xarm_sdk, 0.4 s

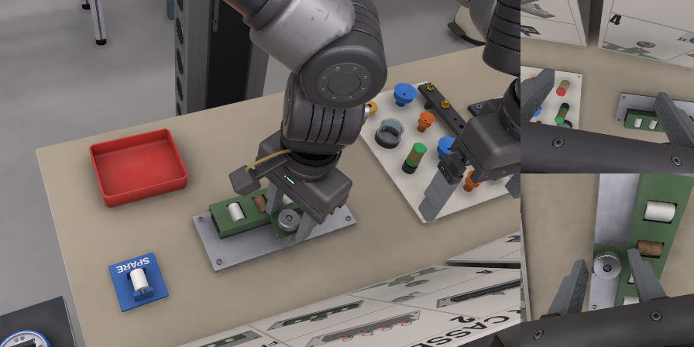R 532 -122 52, 0 0 -100, -91 -42 0, 45. L 632 44 178, 0 0 -100, 0 -100 0, 110. Camera 856 -351 635, -54 29 -79, 33 94 12
right.set_servo_cartesian([531.9, -122.4, 51.5, 179.8, -0.1, -65.2])
right.set_gripper_position(347)
left.set_servo_cartesian([631.5, 44.0, 178.2, -179.9, 0.0, 0.0])
left.set_gripper_position(850)

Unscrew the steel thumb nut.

right.set_servo_cartesian([532.5, -122.6, 52.1, 179.9, -0.1, -65.2])
right.set_gripper_position(49)
left.set_servo_cartesian([631.4, 44.2, 178.3, -180.0, 0.0, 0.0])
